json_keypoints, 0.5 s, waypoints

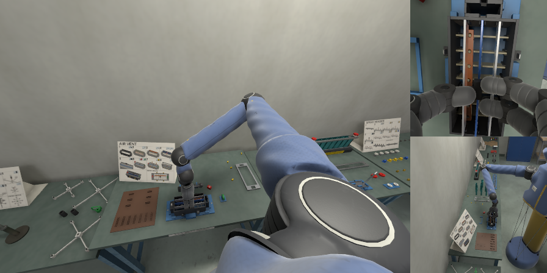R 513 -272 83, 6 -3 -100, -85 53 -6, 4, tips 0 -15 159, 15 12 161, -15 12 160. Base. Camera 123 -65 877, 61 -52 -60, -65 -76 0
{"arm": {"points": [505.9, -268.4, 203.0, 522.9, -278.7, 84.0, 502.2, -265.8, 82.5], "thumb": [0.0, -15.2, 158.9], "index": [15.2, 11.7, 160.6], "middle": [-15.2, 11.8, 160.2]}, "base": [0.0, 0.0, 0.000]}

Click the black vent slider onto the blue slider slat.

{"arm": {"points": [505.5, -268.4, 196.5, 520.6, -277.6, 77.4, 503.7, -267.0, 76.1], "thumb": [0.0, -2.3, 150.1], "index": [15.2, 1.6, 155.3], "middle": [-15.2, 2.2, 155.1]}}
